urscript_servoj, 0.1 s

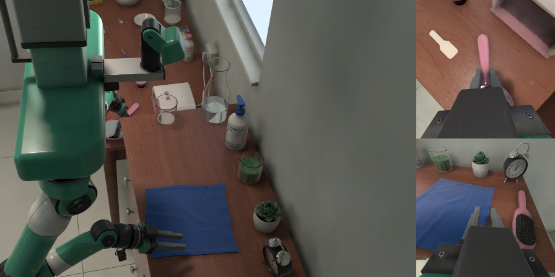R joints -24 -40 141 -20 -43 22, 269 -139 1020, 86 13 -50, 15 -99 0, 25. L joints 79 20 48 17 -43 -34, 129 626 775, 27 38 -88, 82 -58 0, 19. Torso joints 388. Base. Camera 141 -1002 2420, 14 66 -74, 99 -14 7
servoj([-0.4233, -0.7054, 2.4634, -0.3417, -0.7562, 0.3915]) # right
rq_move(175) # right
servoj([1.3854, 0.3459, 0.8334, 0.2896, -0.7494, -0.5981]) # left
rq_move(195) # left
set_torso([0.388])
set_base([0.000, 0.000, 0.0000])

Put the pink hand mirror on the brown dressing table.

servoj([-0.4208, -0.7056, 2.4656, -0.3382, -0.7571, 0.3876]) # right
servoj([1.3850, 0.3354, 0.8527, 0.2876, -0.7577, -0.5944]) # left
rq_move(122) # left
set_base([0.000, 0.000, 0.0001])
